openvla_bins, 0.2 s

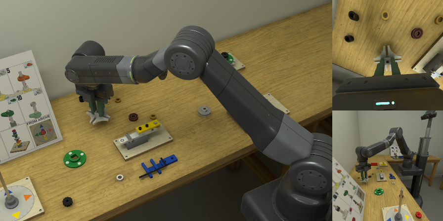R -224 3 1452, 0 72 69, 91 29 -30, 17. Camera 1061, 0 -72 -69

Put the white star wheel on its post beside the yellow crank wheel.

147 101 104 128 125 126 1
